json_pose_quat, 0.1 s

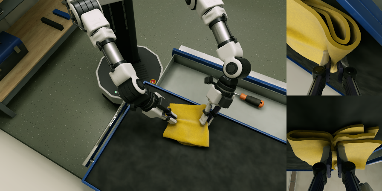R 799 38 999, 30 56 -78, -88 47 0, 7. L 842 153 995, 37 -50 -78, 23 87 -44, 9. Camera 1087 -117 1766, -47 9 -88, 28 96 -5
{"right": {"position": [0.799, 0.038, 0.999], "rotation": [0.287, -0.484, 0.809, 0.172], "gripper": 0.007}, "left": {"position": [0.842, 0.153, 0.995], "rotation": [0.215, 0.065, 0.942, -0.249], "gripper": 0.009}}

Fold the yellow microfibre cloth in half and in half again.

{"right": {"position": [0.800, 0.042, 1.018], "rotation": [0.287, -0.485, 0.808, 0.171], "gripper": 0.004}, "left": {"position": [0.842, 0.153, 0.996], "gripper": 0.006}}
